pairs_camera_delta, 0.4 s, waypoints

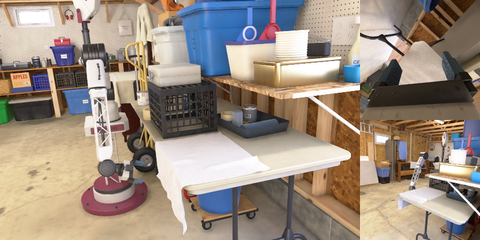R -215 289 1564, 92 19 33, -3 -83 55, 91. Camera 1270, -6 -96 -27

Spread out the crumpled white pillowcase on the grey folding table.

position x=+17 y=+19 z=+15 rotation rx=+3.7 ry=+2.7 rz=-7.6 grip=+3
